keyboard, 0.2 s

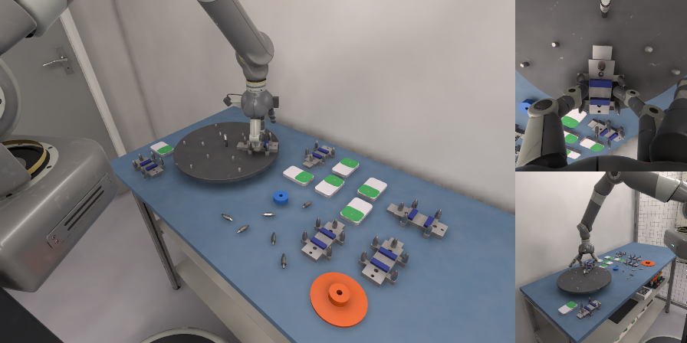R -16 477 789, 0 100 0, 18 0 98, 44, tips 0 -35 176, 30 125 157, 0 32 178, -30 125 156. Base. Camera 556, -3 61 79, 100 5 0

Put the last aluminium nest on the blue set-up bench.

> f5 x9 thumb 0 3 0 middle 0 -3 0
